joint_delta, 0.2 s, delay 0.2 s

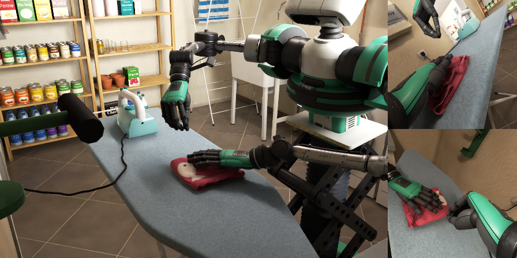R joints 102 61 -92 111 96 -48 12, 506 -113 994, -7 20 -98, 77 64 8, 0, tips 14 43 123, 22 52 126, 4 50 125, -12 51 122, -28 53 109. L joints 57 54 -77 121 25 -25 39, 461 3 856, 28 -35 -89, -57 68 -45, 29, tips 56 -104 74, 27 -144 97, 4 -153 102, -18 -145 97, -40 -123 85. Torso joints 236. Base. Camera 963 750 1388, -45 -80 -38, -87 50 -2

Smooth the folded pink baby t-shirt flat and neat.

Rt500502499i499498499m500499499r500500500l500500500 L485494501487486511500499t500500500i500500500r500500500 B500500500
